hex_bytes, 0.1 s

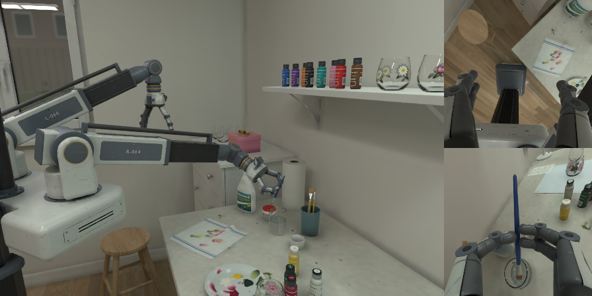R 211 421 1065, 72 48 -50, -67 31 -67, 3, tips 0 -11 129, 12 9 130, -12 9 130. L -285 199 1254, 0 100 0, 89 0 -45, 126, tips 0 75 145, 12 -74 147, -12 -74 147. Camera 639, -1 23 97, 100 3 0

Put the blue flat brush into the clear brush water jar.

7FC7A282688983874EFFF800800800800800800800800800800800800800800800000800800800800800800800800800
